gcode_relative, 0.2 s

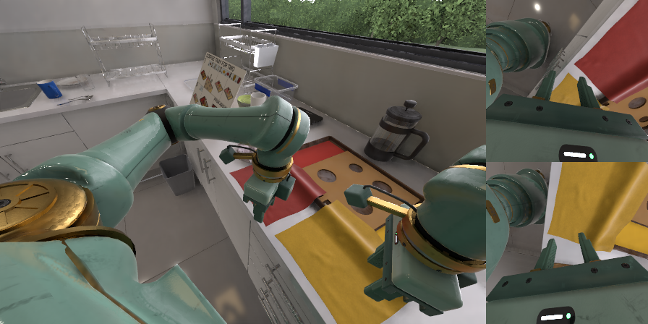R 364 -53 136, 0 0 -100, 99 12 0, 43. L 363 163 117, 0 0 -100, 99 12 0, 43. Base. Head 40 42. Camera 157 54 464, 57 48 -67, 64 -77 0

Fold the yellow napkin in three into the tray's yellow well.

T1 G91 G1 X-10.7 Y-4.5 Z-13.2 A0.0 B-0.1 C-7.5 S38.0
T2 G91 G1 X6.1 Y-15.3 Z-10.5 A-0.3 B-0.2 C-7.4 S38.0
